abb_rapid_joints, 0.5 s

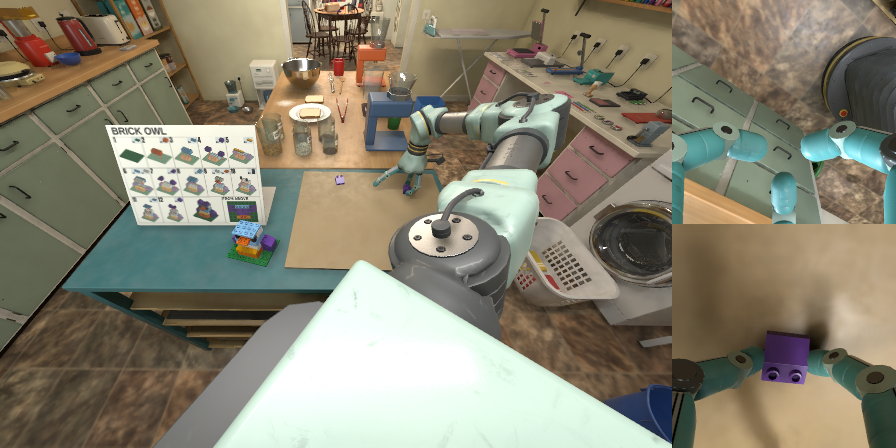R joints 66 99 -93 76 -101 78 37, 233 -720 889, 0 0 -100, -9 100 0, 89, tips 0 -23 146, 18 15 149, -95 55 129. L joints 123 79 -107 117 -122 126 -84, 360 424 1094, -1 0 -100, 21 -98 0, 27, tips 0 22 133, 18 -11 133, -18 -10 133. Torso joints 401. Base. Head -54 50. Camera 69 -63 1431, 38 -52 -77, -81 -59 0
T_ROB_R: MoveAbsJ [66.1,99.1,-92.5,75.7,-101.1,77.8,36.9], vmax, fine, tool0;
T_ROB_R: g_MoveTo 88.6;
T_ROB_R: Set_thumb [0.0,-23.4,146.4];
T_ROB_R: Set_index [17.7,15.3,148.6];
T_ROB_R: Set_middle [-95.3,54.9,128.7];
T_ROB_L: MoveAbsJ [123.3,78.9,-107.3,116.8,-121.9,126.1,-84.3], vmax, fine, tool0;
T_ROB_L: g_MoveTo 26.7;
T_ROB_L: Set_thumb [0.0,21.7,132.8];
T_ROB_L: Set_index [18.5,-10.8,132.7];
T_ROB_L: Set_middle [-18.1,-10.5,132.5];
Set_torso [401.1];
Set_base [0.0,0.0,0.0];
Set_head [-53.9,50.0];

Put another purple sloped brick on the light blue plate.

T_ROB_R: MoveAbsJ [66.1,99.9,-90.6,76.5,-102.6,80.1,36.4], vmax, fine, tool0;
T_ROB_R: g_MoveTo 73.8;
T_ROB_R: Set_thumb [0.0,-15.1,143.5];
T_ROB_R: Set_index [12.5,7.0,145.8];
T_ROB_R: Set_middle [-97.5,56.1,126.3];
T_ROB_L: g_MoveTo 26.6;
T_ROB_L: Set_index [18.3,-10.3,132.6];
T_ROB_L: Set_middle [-18.2,-10.5,132.5];
